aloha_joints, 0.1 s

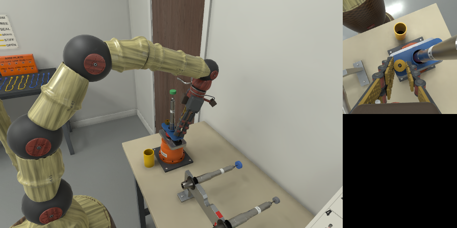R joints -1 8 24 77 9 88 -154, 543 58 1017, -30 15 -94, 45 89 0, 26. Torso joints 58. Camera 130 -501 1506, 47 72 -51, 84 -54 2
[-0.024, 0.148, 0.418, 1.339, 0.163, 1.541, -2.679, 0.20, 0.058]

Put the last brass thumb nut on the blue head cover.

[0.014, 0.107, 0.431, 1.382, 0.229, 1.486, -2.470, 0.12, 0.058]
